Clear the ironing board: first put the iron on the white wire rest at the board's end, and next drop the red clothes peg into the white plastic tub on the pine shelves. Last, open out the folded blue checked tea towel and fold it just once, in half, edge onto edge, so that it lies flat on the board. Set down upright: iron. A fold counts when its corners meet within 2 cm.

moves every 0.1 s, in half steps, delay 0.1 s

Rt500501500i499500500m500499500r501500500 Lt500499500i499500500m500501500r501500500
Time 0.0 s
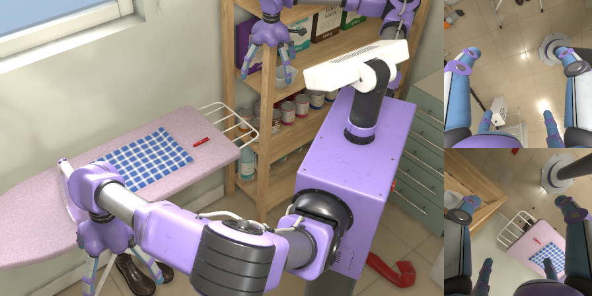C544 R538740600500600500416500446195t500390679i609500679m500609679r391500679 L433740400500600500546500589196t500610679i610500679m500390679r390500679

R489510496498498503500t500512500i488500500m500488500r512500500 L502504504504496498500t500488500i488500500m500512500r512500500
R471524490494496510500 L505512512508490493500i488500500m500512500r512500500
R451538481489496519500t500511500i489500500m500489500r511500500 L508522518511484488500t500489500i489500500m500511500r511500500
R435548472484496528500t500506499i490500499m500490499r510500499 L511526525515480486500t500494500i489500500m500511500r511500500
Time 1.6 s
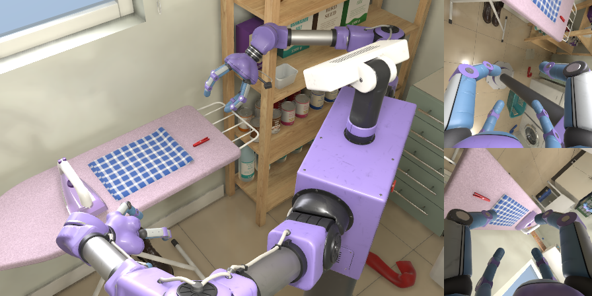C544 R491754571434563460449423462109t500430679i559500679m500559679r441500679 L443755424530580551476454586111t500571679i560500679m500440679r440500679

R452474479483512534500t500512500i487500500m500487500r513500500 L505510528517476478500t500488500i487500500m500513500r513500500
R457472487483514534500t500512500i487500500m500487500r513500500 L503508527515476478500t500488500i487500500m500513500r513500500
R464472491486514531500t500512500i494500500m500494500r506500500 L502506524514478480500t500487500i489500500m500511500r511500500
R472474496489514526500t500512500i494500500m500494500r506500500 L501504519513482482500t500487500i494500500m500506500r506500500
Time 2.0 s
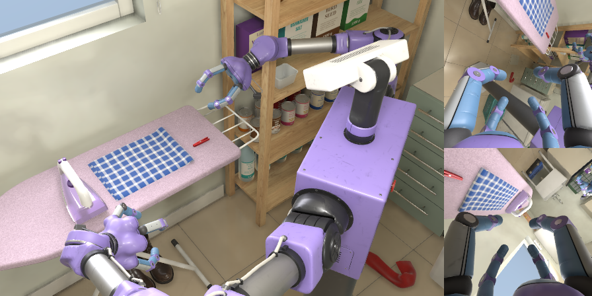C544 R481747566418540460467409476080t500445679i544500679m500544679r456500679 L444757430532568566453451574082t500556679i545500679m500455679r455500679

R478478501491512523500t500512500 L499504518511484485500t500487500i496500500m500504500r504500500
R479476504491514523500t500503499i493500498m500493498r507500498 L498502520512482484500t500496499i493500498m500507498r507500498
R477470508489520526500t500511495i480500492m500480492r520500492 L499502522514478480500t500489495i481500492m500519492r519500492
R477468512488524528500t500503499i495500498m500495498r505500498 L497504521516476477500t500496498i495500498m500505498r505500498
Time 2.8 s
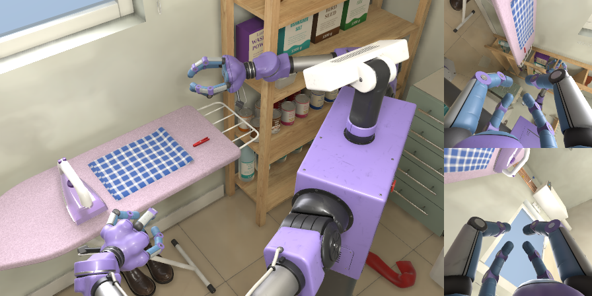C544 R471733572401502485498400494047t500464677i531500676m500531676r469500676 L442757440525543587420459544048t500536677i532500677m500468677r468500677

R498484540492534514500t500498501 L490500517514476476500i505500501m500495501r495500501
R502490540494536510500 L487500518514476476500
R504498541494538506500 L486498517516476477500
R505508542493538500500 L483498513516476477500
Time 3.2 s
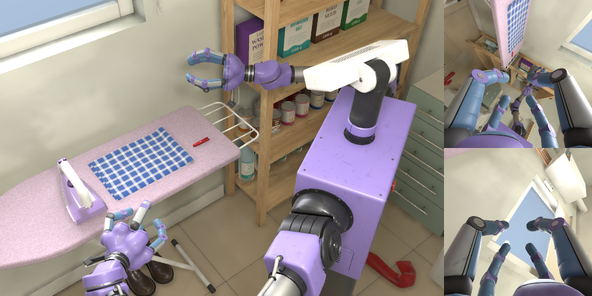C544 R471729582401493510507400499059t500460679i539500678m500539678r461500678 L440756444516529594407472524060t500540679i540500679m500460679r460500679

R509518540492536493500 L482500511514476476500
R510526534493534489500 L483500513514476476500
R509534528492532482500 L484500512514476476500
R506540517492524474500 L483500509514476476500
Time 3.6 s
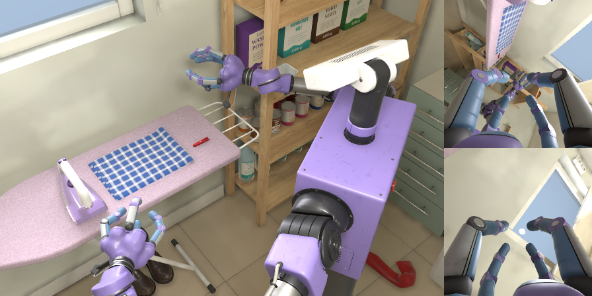C544 R473734592407500536501400503060t500460679i539500679m500540679r461500679 L436755447503517599401488505060t500540679i540500679m500460679r460500679

R503544506491518472500 L482500508514476476500
R499546495490510469500 L482498508514476476500
R491544483491504467500 L480500507514476476500
R487542479492498465500 L480500507514476476500
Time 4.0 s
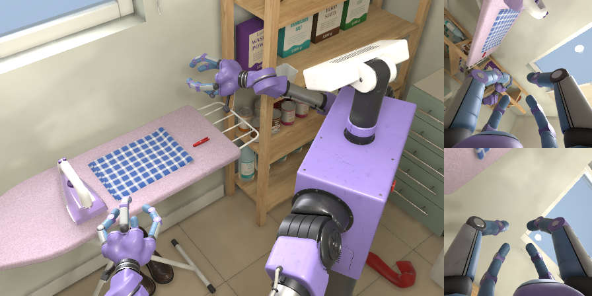C544 R473745592413522545480402510060t500460679i539500679m500540679r460500679 L431755448488507599401507487060t500540679i540500679m500460679r460500679

R482540471490490466500 L481500505512476475500
R483528474492490474500 L485500505509482480500
R491512488496496486500
L497500501501498498500
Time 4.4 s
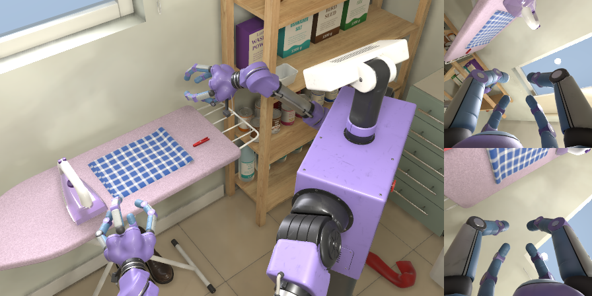C544 R470753587418542539460409513060t500460679i539500679m500540679r460500679 L427755449474502597406525475060t500540679i540500679m500460679r460500679

R501500503498500499500
L500500500
hold
hold
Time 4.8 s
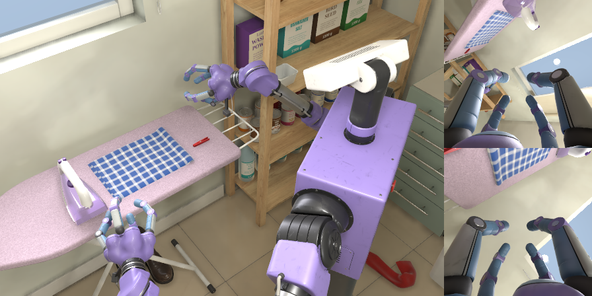C544 R470753587418543538459410513060t500460679i539500679m500540679r460500679 L427755449474502597407525474060t500540679i540500679m500460679r460500679

hold
R488512484496492486500 L490500501506490490500
R474524469492484474500 L483500502511480476500
R465524464489480471500 L480500502513478473500
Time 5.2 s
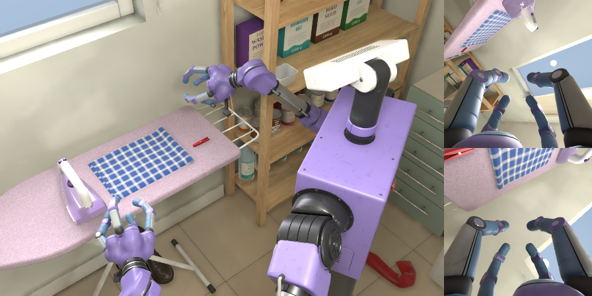C544 R469755584420549534453413513060t500460679i539500679m500540679r460500679 L425755449469501595409531471060t500540679i540500679m500460679r460500679

R466522467489480471500 L482500503512478475500
R464518470488480472500 L481500505513478473500
R464516475487482471500 L479500504512478472500
R465514480488486470500 L481498505512480472500
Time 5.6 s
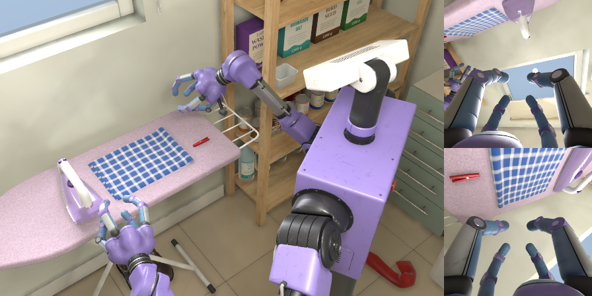C544 R461760577428567518434426512060t500460679i539500679m500540679r460500679 L421755450454499589424552461060t500540679i540500679m500460679r460500679

R466512487488488470500 L481496505510480471500
R468512495487494467500 L480496507510480471500
R472512505488498465500 L481494510511480469500
R475510511491504467500 L478492510511482469500
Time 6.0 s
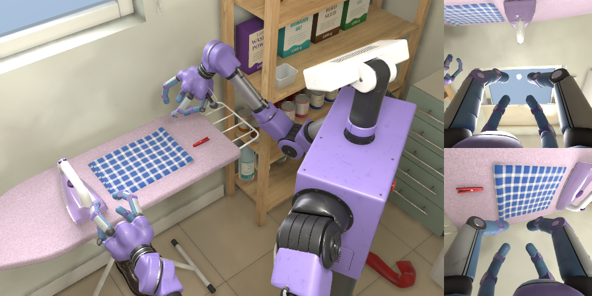C544 R455764574445583506418444513060t500460679i539500679m500540679r460500679 L416754451442503581443570456060t500540679i540500679m500460679r460500679

R479508516493508468500 L477490512511484469500
R486506517497510473500 L473488514509484468500
R490504513499508481500 L468486516509484468500
R496502507 L462484517509486468500
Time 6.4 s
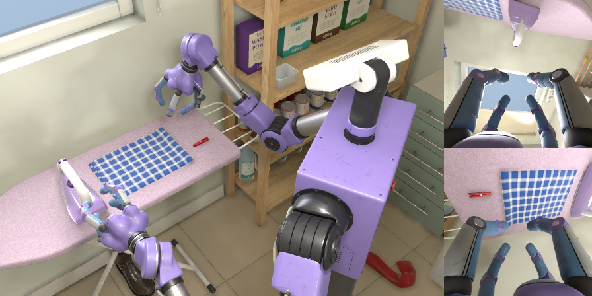C544 R451766577464593504409464519060t500460679i539500679m500540679r460500679 L410752453434512574468584457060t500540679i540500679m500460679r460500679

L455486518509488468500
L449486521508488466500
L444488525508488466500
L442490529510490467500
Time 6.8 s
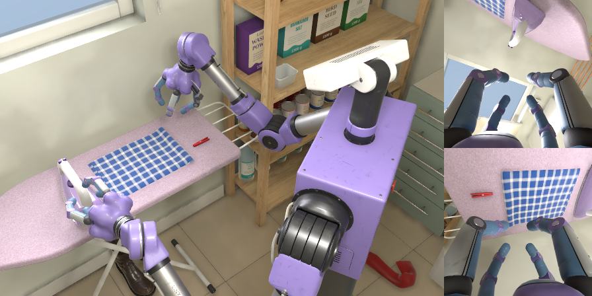C544 R451766578466594504408466520060t500460679i539500679m500540679r460500679 L399749458432524569494592462060t500540679i540500679m500460679r460500679

L440492528510490467500
L438496531510490467500
L441498535510490467500
L441500538508490466500
